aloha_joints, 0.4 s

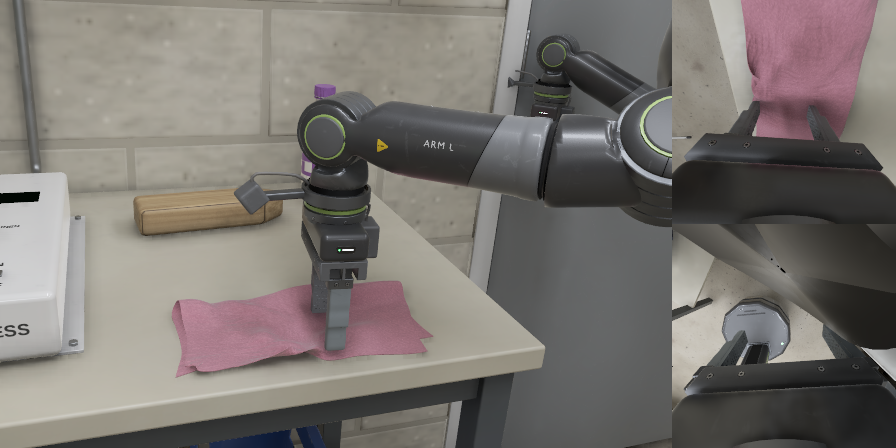R joints -8 -3 122 -3 -114 -3, 325 -233 855, 0 0 -100, 0 -100 0, 110. L joints 2 46 86 46 -89 36, 406 515 842, 1 0 -100, 62 -78 0, 68. Torso joints 811. Camera 129 1100 1207, 40 -84 -37, -89 -44 6
[0.044, 0.803, 1.495, 0.799, -1.552, 0.631, 0.62, -0.137, -0.044, 2.131, -0.046, -1.997, -0.059, 1.00, 0.811]

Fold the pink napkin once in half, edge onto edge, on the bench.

[0.102, 0.843, 1.445, 0.836, -1.581, 0.377, 0.40, -0.138, -0.041, 2.132, -0.043, -1.997, -0.057, 1.00, 0.811]
